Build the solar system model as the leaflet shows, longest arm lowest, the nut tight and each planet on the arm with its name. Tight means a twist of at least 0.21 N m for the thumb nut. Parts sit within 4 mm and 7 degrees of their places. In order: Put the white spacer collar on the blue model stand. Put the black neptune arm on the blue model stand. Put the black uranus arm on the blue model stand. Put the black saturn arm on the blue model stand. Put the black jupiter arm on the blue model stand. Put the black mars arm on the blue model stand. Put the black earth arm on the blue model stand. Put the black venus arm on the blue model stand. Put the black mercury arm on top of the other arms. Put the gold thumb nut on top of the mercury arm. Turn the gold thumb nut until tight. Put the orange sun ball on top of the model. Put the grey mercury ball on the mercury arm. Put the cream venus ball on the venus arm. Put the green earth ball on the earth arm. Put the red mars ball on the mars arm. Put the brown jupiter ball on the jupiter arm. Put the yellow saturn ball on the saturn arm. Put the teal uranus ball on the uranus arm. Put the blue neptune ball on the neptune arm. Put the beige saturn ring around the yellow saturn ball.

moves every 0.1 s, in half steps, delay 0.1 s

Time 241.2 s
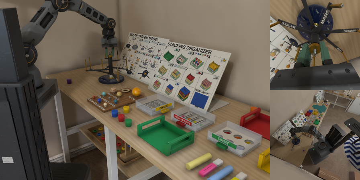C521 R463588628500600500401500484031e407504574

hold
hold
R498500501500496500500
R498500501500472500500
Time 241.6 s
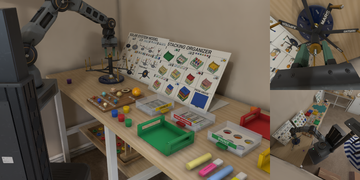C521 R463588628500600500402500481036e407504574

R500500500500444500500
R500500500500420500500
R500502500500404500500
R501502502500396500500
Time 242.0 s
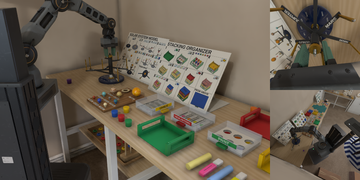C521 R463588628500600500423500436036e407504574

R501500502500394500500
R500500500500394500500
R500500500500396500500
R500502500500412500500
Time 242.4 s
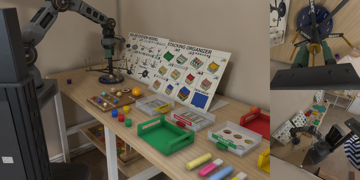C521 R463588629500600500489500401036e407504574

R500502500500434500500
R499500498500464500500
R500500500500486500500
hold
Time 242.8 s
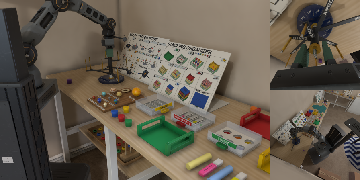C521 R463588629500600500520500402036e407504574

R500500500
R500498500500500500496
hold
R500500500
R500500500500502500496
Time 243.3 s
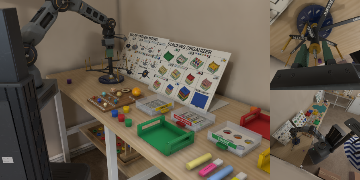C521 R463588629500600500520500402032e407505574

hold
R502500499500500500496
hold
R499500498500500500496
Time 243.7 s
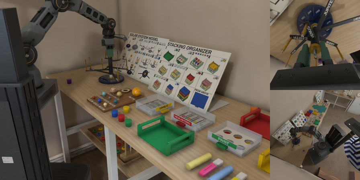C521 R463588629500600500520500402027e407505574

R499500498500504500500
R499500498500520500500
R500500500500542500500
R500500500500566500500
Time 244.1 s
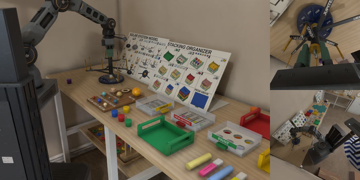C521 R463588629500600500511500401027e407504574

R500500500500582500500
R500500500500588500500
R500500500500588500500
R500500500500588500500
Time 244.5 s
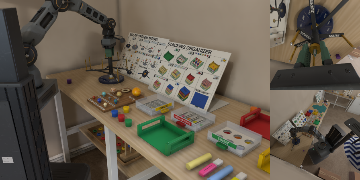C521 R463588629500600500455500411027e407504574

R500498500500586500500
R500498500500584500500
R500498500500580500500
R500498500500564500500
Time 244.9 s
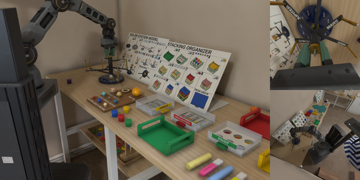C521 R463588629500600500412500453027e407504574

R500498500500546500500
R500498500500526500500
hold
hold
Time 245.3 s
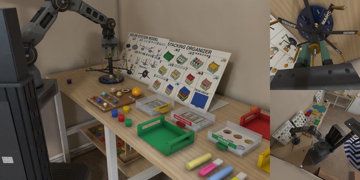C521 R463588629500600500402500480027e407504574

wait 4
R500496500
hold
hold
R500496500500500500515
R500496500500500500509
hold
hold
hold
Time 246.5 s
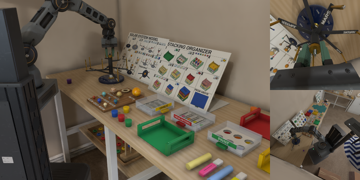C521 R463588629500600500402500480036e407504574

hold
R500502500498486501500
R500502500498460501500
R500500500500432500500
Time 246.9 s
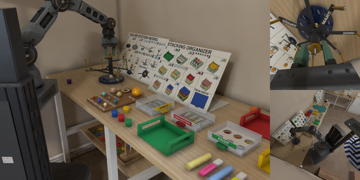C521 R463588629500600500407500462036e407504574

R500500500500412500500
R500500500500402500500
R500500500500396500500
R500500500500396500500
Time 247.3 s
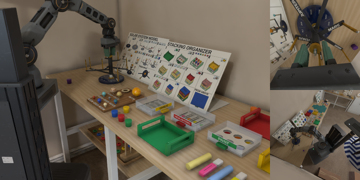C521 R463588629500600500446500416036e407504574

R502500499500396500500
R500502500500406500500
R500500500500424500500
R500500500500450500500
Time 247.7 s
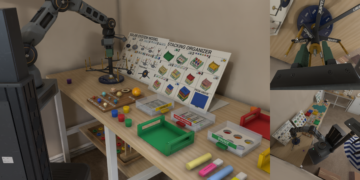C521 R463588629500600500509500400036e407504574

R500498500500476500500
hold
hold
hold
hold
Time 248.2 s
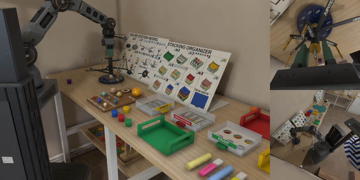C521 R463588629500600500520500402036e407504574

hold
R500502500
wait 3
R500500500500500500496
hold
hold
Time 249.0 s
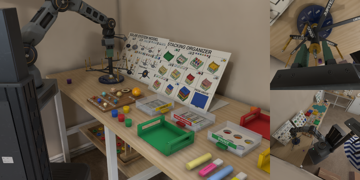C521 R463588629500600500520500402034e407504574

hold
R500500500500500500496
hold
R500500500500500500496
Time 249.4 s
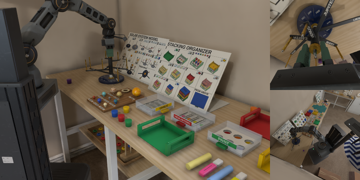C521 R463588629500600500520500402028e407504574

hold
R499500498500500500496
hold
R500500500500512500500
R500500500500532500500
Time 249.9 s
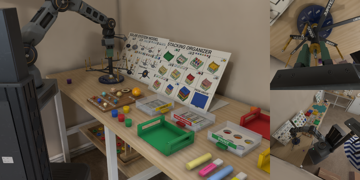C521 R463588629500600500514500401027e407504574

R500500500500554500500
R500500500500572500500
R500500500500584500500
R500500500500588500500
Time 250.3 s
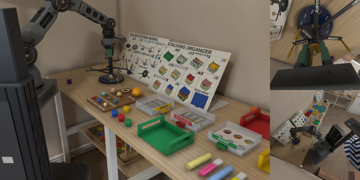C521 R463588629500600500462500407027e407504574

R500500500500588500500
R500500500501588502500
R500500500501586502500
R500500500500582500500
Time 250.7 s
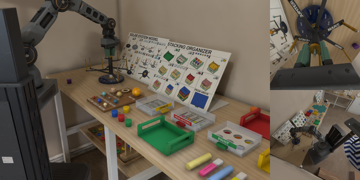C521 R463588629500600500419500441027e407504574

R500500500500572500500
R500500500500556500500
R500500500500536500500
hold
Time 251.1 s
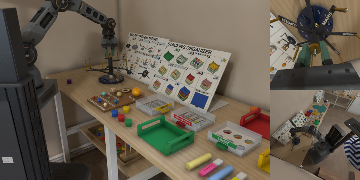C521 R463588628500600500402500480027e407504574

R500500500500504500500
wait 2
R500500500500500500515
R500500500500500500509
hold
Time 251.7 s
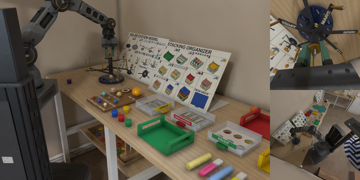C521 R463588628500600500402500480027e407504574

hold
hold
hold
hold
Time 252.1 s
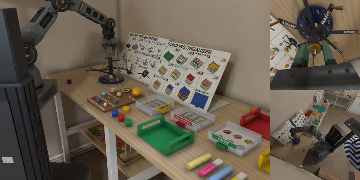C521 R463588628500600500402500480036e407504574

hold
R500500500500486500500
R500500500500460500500
R500500500500432500500
R501500502500412500500
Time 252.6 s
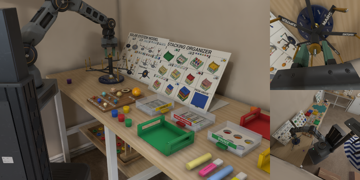C521 R463588628500600500407500463036e407504574

R501500502500400500500
R500500500500396500500
R499500498500396500500
R499500498500396500500
